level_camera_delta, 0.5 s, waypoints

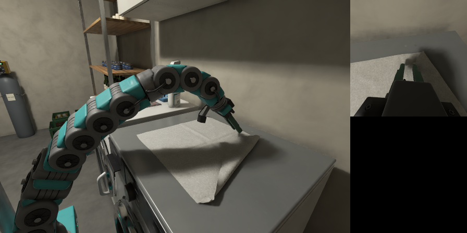R 248 268 570, 64 74 20, 30 0 -95, 22. Camera 1155, 1 37 93, 100 -2 0

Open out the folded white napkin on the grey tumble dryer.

R503516502500499500500
